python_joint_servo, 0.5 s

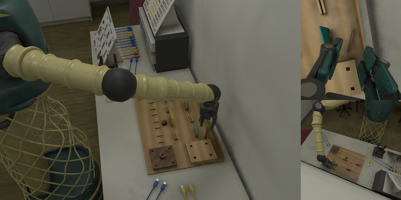R joints 99 45 46 72 -62 -49 -41, 876 -445 943, 10 15 -98, 82 -58 0, 40. Torso joints 838. Base. Camera 367 -1327 2068, 17 70 -70, 96 -29 -5
arm.servo_j([1.731, 0.792, 0.800, 1.261, -1.075, -0.861, -0.721])
arm.gripper.move(0.040)
torso.move(0.838)
base.move(0.000, 0.000, 0.000)

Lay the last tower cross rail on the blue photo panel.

arm.servo_j([1.706, 0.780, 0.800, 1.241, -1.069, -0.848, -0.742])
arm.gripper.move(0.021)
